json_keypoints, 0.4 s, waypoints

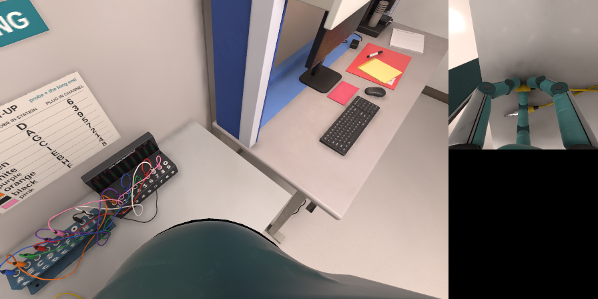R 10 292 875, 0 0 -100, 98 18 0, 17, tips 0 -16 153, 15 9 152, -16 9 153. Base. Camera 100 -15 1689, 55 -11 -83, -20 -98 0
{"arm": {"points": [10.4, 292.4, 995.4, -8.3, 288.6, 875.4, 28.5, 295.5, 875.3], "thumb": [0.0, -15.8, 152.6], "index": [14.7, 8.5, 152.4], "middle": [-15.8, 9.1, 152.6]}, "base": [0.0, 0.0, 0.000]}

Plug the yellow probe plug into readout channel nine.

{"arm": {"points": [10.6, 292.2, 992.8, 0.7, 289.9, 872.9, 20.4, 293.5, 872.8], "thumb": [0.0, 5.2, 140.1], "index": [-11.5, -6.2, 134.2], "middle": [11.1, -5.8, 134.2]}}
